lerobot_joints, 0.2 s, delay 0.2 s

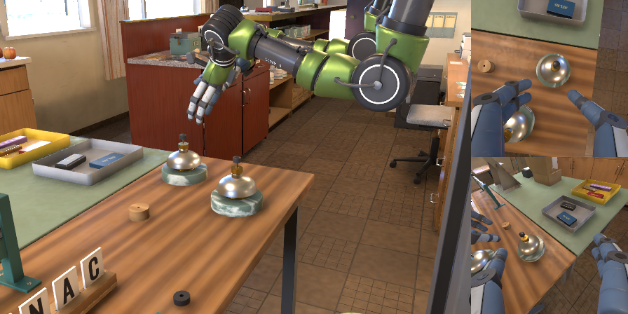R joints 14 8 91 70 -104 30, 590 -145 214, 61 58 -54, 65 -76 -7, 126, tips 0 -75 146, 12 74 147, -12 74 147. L joints -15 5 104 36 -82 94, 556 37 186, 39 -4 -92, -10 -99 0, 54, tips 0 36 145, 12 -35 147, -12 -35 146. Torso joints 742. Camera 216 1053 465, 23 -91 -35, -97 -24 0
{"right_j1.pos": 14.3, "right_j2.pos": 7.7, "right_j3.pos": 90.9, "right_j4.pos": 69.5, "right_j5.pos": -103.6, "right_j6.pos": 29.6, "right_grip.pos": 100, "right_thumb_x.pos": 0.0, "right_thumb_y.pos": -74.8, "right_thumb_z.pos": 145.6, "right_index_x.pos": 11.5, "right_index_y.pos": 73.6, "right_index_z.pos": 146.7, "right_middle_x.pos": -11.5, "right_middle_y.pos": 73.6, "right_middle_z.pos": 146.7, "left_j1.pos": -14.8, "left_j2.pos": 5.3, "left_j3.pos": 104.1, "left_j4.pos": 36.4, "left_j5.pos": -82.0, "left_j6.pos": 94.2, "left_grip.pos": 43, "left_thumb_x.pos": 0.0, "left_thumb_y.pos": 36.4, "left_thumb_z.pos": 145.4, "left_index_x.pos": 11.5, "left_index_y.pos": -35.0, "left_index_z.pos": 146.9, "left_middle_x.pos": -11.5, "left_middle_y.pos": -34.7, "left_middle_z.pos": 146.4, "t1.pos": 741.9}

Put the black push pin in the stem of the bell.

{"right_j1.pos": 14.2, "right_j2.pos": 7.6, "right_j3.pos": 91.0, "right_j4.pos": 69.5, "right_j5.pos": -103.5, "right_j6.pos": 29.6, "right_grip.pos": 100, "right_thumb_x.pos": 0.0, "right_thumb_y.pos": -74.8, "right_thumb_z.pos": 145.6, "right_index_x.pos": 11.5, "right_index_y.pos": 73.6, "right_index_z.pos": 146.8, "right_middle_x.pos": -11.5, "right_middle_y.pos": 73.6, "right_middle_z.pos": 146.8, "left_j1.pos": -14.8, "left_j2.pos": 4.5, "left_j3.pos": 105.2, "left_j4.pos": 36.4, "left_j5.pos": -81.6, "left_j6.pos": 93.7, "left_grip.pos": 44, "left_thumb_x.pos": 0.0, "left_thumb_y.pos": 37.4, "left_thumb_z.pos": 145.4, "left_index_x.pos": 11.5, "left_index_y.pos": -36.2, "left_index_z.pos": 146.9, "left_middle_x.pos": -11.5, "left_middle_y.pos": -35.9, "left_middle_z.pos": 146.3, "t1.pos": 741.9}
